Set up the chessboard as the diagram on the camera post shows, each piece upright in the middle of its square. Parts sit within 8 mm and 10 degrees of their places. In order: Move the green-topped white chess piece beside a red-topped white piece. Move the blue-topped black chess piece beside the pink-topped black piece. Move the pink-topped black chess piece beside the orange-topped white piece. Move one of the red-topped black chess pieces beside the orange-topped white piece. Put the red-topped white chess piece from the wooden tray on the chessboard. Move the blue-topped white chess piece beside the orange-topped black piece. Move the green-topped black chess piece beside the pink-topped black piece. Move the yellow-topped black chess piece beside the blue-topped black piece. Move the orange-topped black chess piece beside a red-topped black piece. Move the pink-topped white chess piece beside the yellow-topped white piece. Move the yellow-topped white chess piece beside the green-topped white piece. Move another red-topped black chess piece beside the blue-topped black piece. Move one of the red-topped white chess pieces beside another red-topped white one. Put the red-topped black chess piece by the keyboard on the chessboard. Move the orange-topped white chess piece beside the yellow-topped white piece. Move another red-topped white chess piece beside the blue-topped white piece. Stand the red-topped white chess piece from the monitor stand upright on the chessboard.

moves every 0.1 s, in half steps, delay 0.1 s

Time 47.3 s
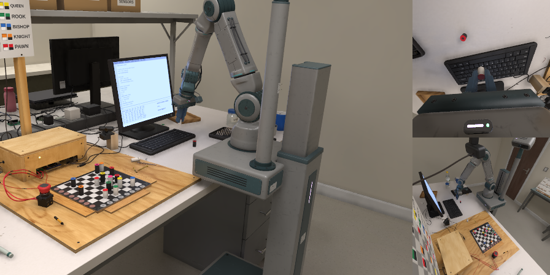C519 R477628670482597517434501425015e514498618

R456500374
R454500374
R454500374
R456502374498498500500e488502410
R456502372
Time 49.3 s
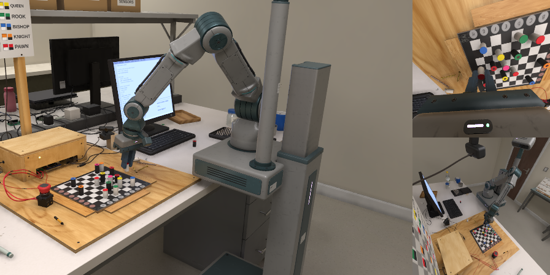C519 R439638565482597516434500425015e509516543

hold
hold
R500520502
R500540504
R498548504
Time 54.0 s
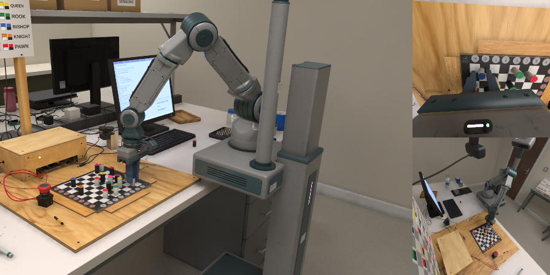C519 R447647555500600500456500410022e498517552

hold
R500500500
R500492500
R500480500
R500464500
R502450502
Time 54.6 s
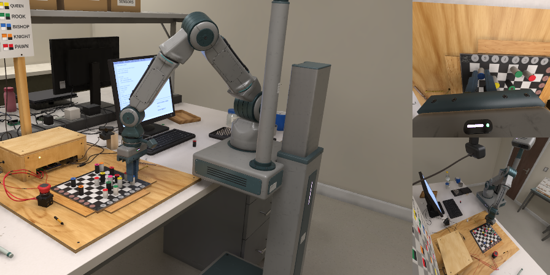C519 R446644555500600500455500410015e501515553

R491446493500494500500e528480501
R470452477500484500500
R446466458500472500500
R426478443500462500500
R415492434500454500500
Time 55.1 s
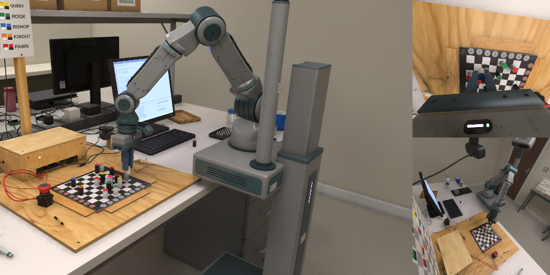C519 R439633549500600500468500405015e502515552

R411504432500452500500
R420516439500458500500
R435524450498466502500
R458522465498476502500
R480512484
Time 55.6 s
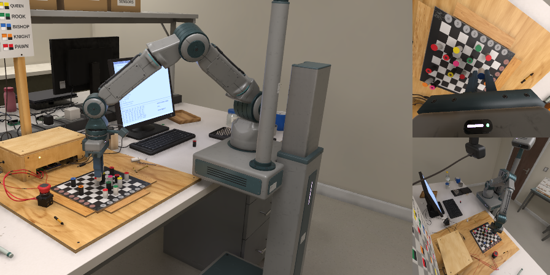C519 R420636534501600500504500400015e490528549

hold
hold
hold
hold
R500520502e497514490
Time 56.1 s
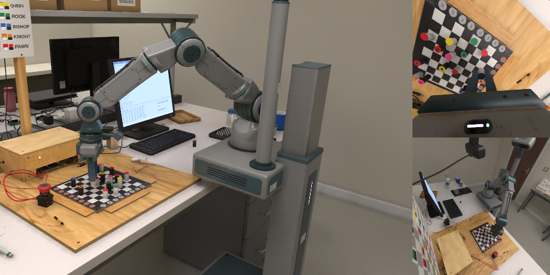C519 R418637533500600500506500400015e489529549

R500542502e489524487
R500550500
R500540500
R500526500
R500518500
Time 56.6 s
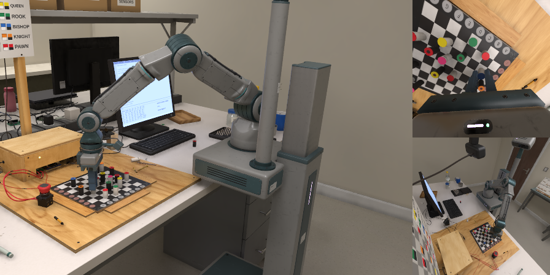C519 R418647533500600500506500400015e487534546

R500508500
hold
hold
R502502500500500500510
R502502500500500500508
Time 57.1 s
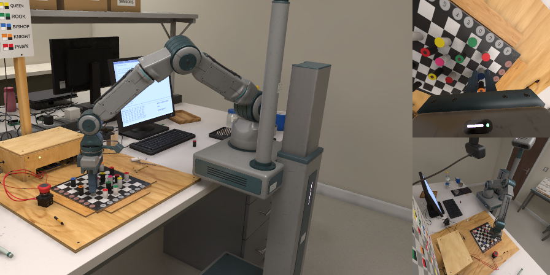C519 R418647533500600500506500400021e486534546

hold
hold
R500488500
R500468500
R505458507
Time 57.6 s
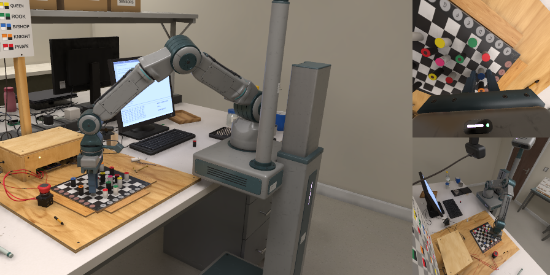C519 R418645533500600500506500400023e487533547

R516464518
R527480529
R538490540
R540500543
R534506536
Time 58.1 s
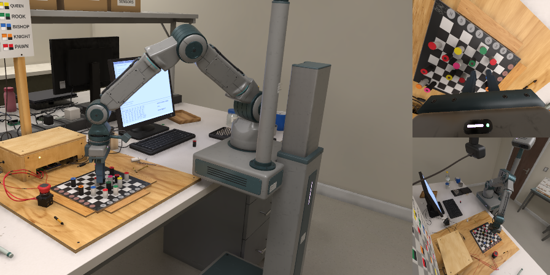C519 R425640541500600500506500400023e492524551

R524508523
hold
R504502502
hold
hold
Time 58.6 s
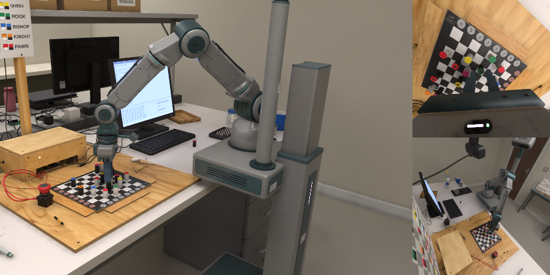C519 R428641544500600500506500400023e492523552

hold
R500514502
R500526502
R502530502
R500524500
hold
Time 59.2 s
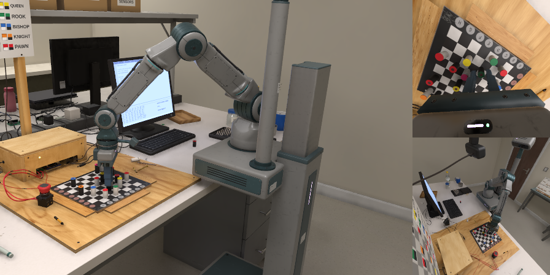C519 R428647544500600500506500400023e490525552

hold
hold
R502500500
hold
R500500500500500500477
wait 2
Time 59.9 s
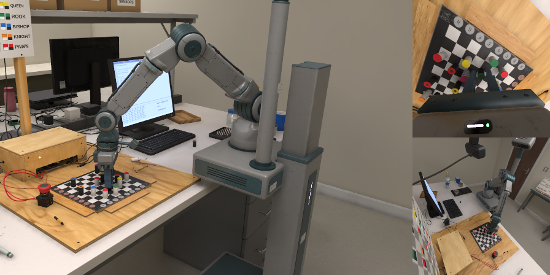C519 R428647544500600500506500400015e490526551

hold
R500494500
R502480500
R502462500e520482498
R500448502
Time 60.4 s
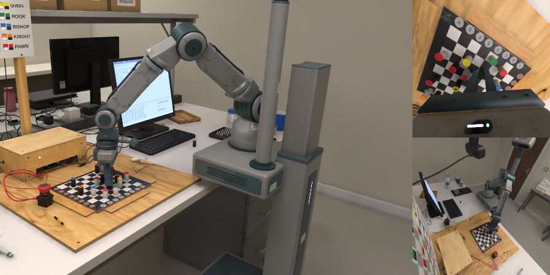C519 R428643544500600500506500400015e492524552

R489446509502498500500
R473454525502496500500
R453466545500492500500
R433478561500490500500
R422490570500488500500
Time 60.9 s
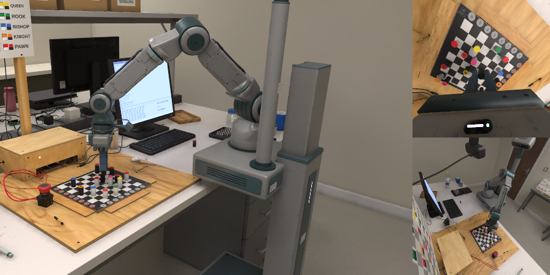C519 R420633551500600500511500401015e490521557

R418502571500488500500
R426514566500490500500
R439522556500492500500
R460522536500494502500
R482512516
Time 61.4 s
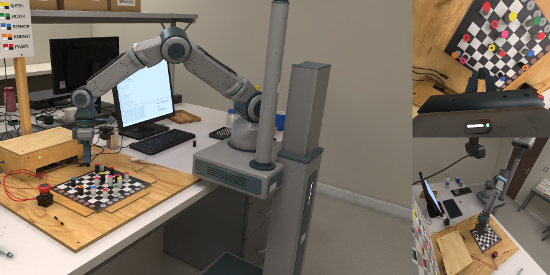C519 R403636566501600500519500402015e478531566

hold
R502498500
hold
hold
R500522500e493514493
R500542500e487524492
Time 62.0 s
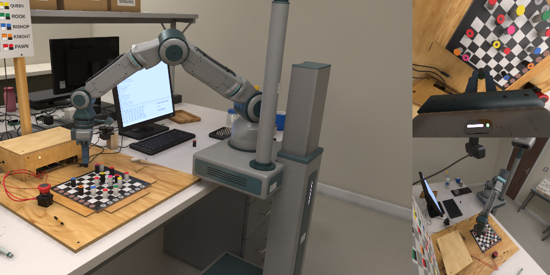C519 R403637567500600500519501402015e477532566

R500550500e483528494
R500540500e486522498
R500528500e490516499
R500518500e492512497
R500508500
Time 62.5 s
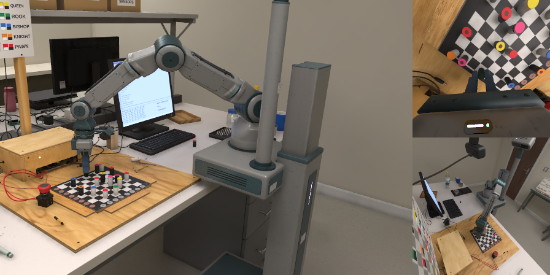C519 R402647567500600501520501402015e474537565

hold
hold
R500500500
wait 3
R500500500500500500510
R500500500500500500508
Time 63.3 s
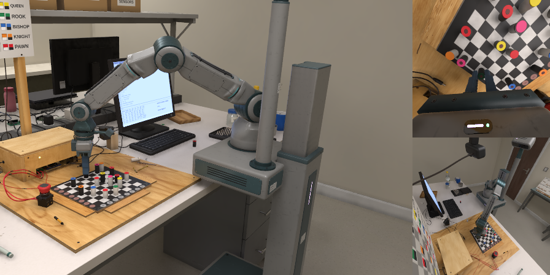C519 R402647567500600501520501402015e474537565

hold
hold
R500492502
R502474502
R508460499498496500500
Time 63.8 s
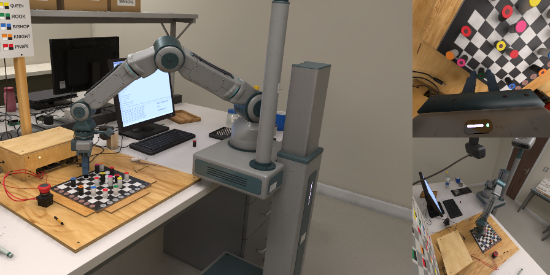C519 R402644567500600500520500402023e475536565

R523462491500486500500
R542476483500472500500
R561488473500460500500
R568496469500454500500
R561506473500460500500
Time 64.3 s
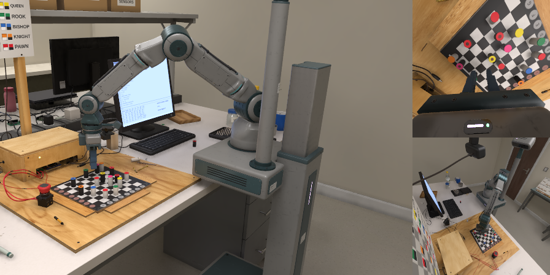C519 R415640561500600500547500412023e482525565

R544512481500470498500
R521510490
hold
R500500500500500500500
hold
hold
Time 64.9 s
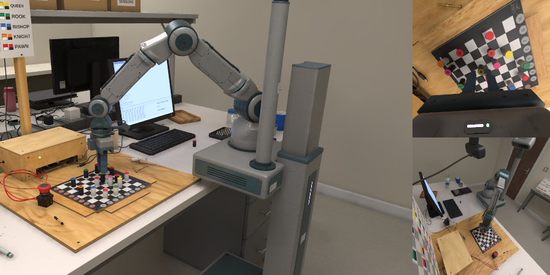C519 R419641559500600500556500417023e484523565

hold
R500514500
R500528500
R500532500
R500522500
R500512500
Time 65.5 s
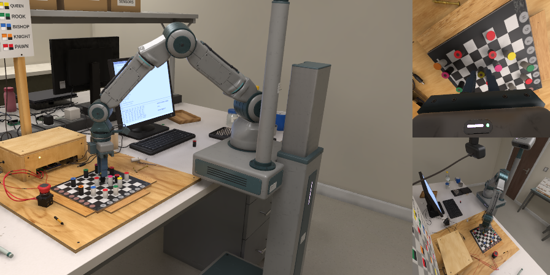C519 R419646559501600500556500417023e482526565

hold
hold
hold
hold
hold
R500500502500500500477
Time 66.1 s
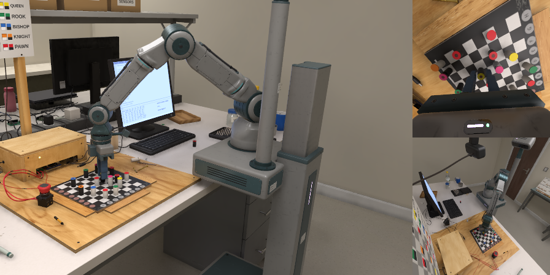C519 R419647559500600500556500417023e481526565

hold
hold
hold
R502492500
R502478500
R500462500e519480496
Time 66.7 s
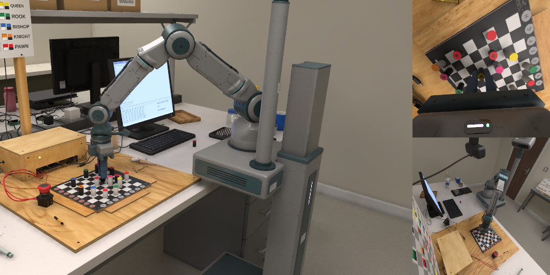C519 R419644560500600500556500417015e482525565

R500450500
R491448495500498500500
R473460491500494500500
R448476482500490500500
R428490474500486500500
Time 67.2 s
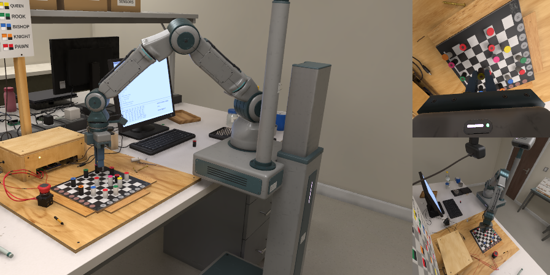C519 R414635558500600500558500419015e484523565

R427502472500486500500
R436512477500488502500
R457514485500492502500
hold
hold
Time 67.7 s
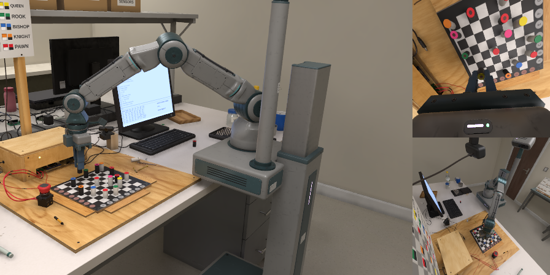C519 R401637553500600500566500424015e476534564

hold
R500500500
hold
hold
hold
R500522500
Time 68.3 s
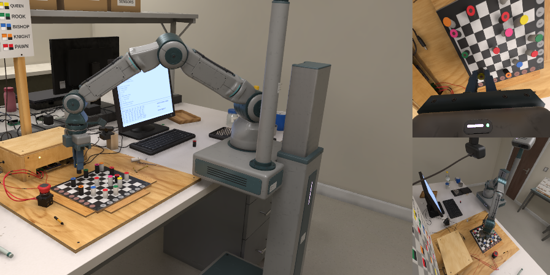C519 R401637553500600500565500424015e476534564

R500542500
R500550500
R500540502
R500528502
R500518502
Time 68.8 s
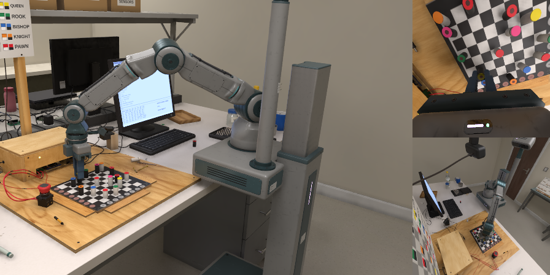C519 R401647553500600500566500424015e473539563

R500508500
hold
hold
R500502500500500500510
R500502500500500500508
hold
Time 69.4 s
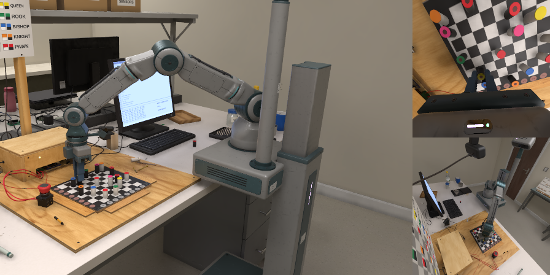C519 R401648553500600500566500424025e473540563

hold
R502488500
R502468500
R505456491500504500500
R511462471500510500500e521482478
